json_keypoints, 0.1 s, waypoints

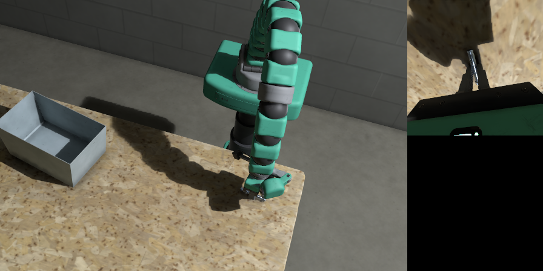R 505 114 14, 0 0 -100, -99 16 0, 12. Camera 1334 146 1253, -62 -16 -77, -31 95 5
{"arm": {"points": [505.1, 114.0, 134.5, 520.5, 111.2, 14.4, 489.3, 116.2, 14.5]}}

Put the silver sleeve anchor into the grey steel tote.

{"arm": {"points": [505.0, 114.2, 138.5, 514.9, 112.3, 18.4, 494.9, 115.5, 18.5]}}
